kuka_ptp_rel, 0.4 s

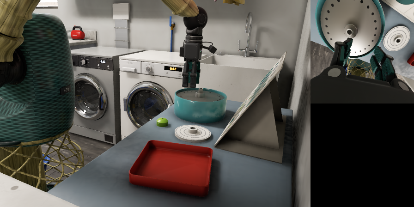R joints 148 -9 36 96 -15 -54 44, 665 159 149, -1 0 -100, 0 -100 0, 61. Torso joints 455. Camera 840 -811 379, -30 90 -32, 95 32 2

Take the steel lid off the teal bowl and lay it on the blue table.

PTP_REL {A1 -3.37, A2 -3.48, A3 0.03, A4 -6.83, A5 0.79, A6 -2.19, A7 0.18}
GRIP(61.7)
